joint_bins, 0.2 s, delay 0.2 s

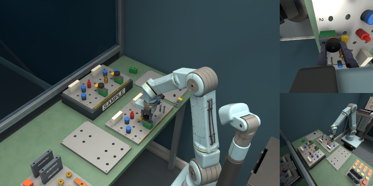R joints 35 15 20 121 -22 53 -122, 435 -125 948, 0 -1 -100, 99 13 0, 33. Torso joints 449. Base. Camera -135 823 2070, 42 -63 -66, -81 -58 4

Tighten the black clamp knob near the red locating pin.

117 127 118 128 132 128 179 88 128 128 128 128
